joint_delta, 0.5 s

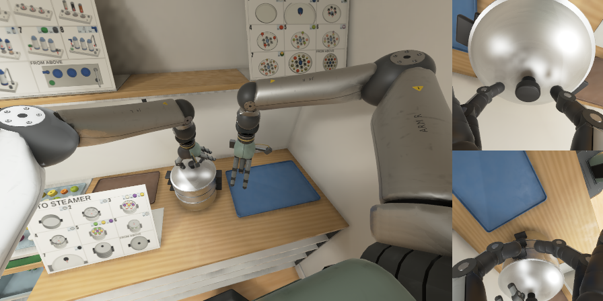R joints 119 38 -120 106 -73 18 6, 523 -219 293, 0 0 -100, -86 52 0, 15, tips 0 -17 129, 23 101 131, 0 16 131, -23 100 131. L joints 104 1 -113 70 -68 8 79, 646 -20 253, 23 0 -97, -14 99 -4, 64, tips 0 41 145, 23 -101 131, 0 -40 147, -23 -99 132. Torso joints 888. Base. Head -17 41. Camera 137 -27 762, 72 -22 -66, -30 -96 0

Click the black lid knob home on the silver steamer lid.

R500500500501500500501511t500493500i500503497m500507500r500503497 L513508510516488503505501t500501500i500498498m500500500r500496497
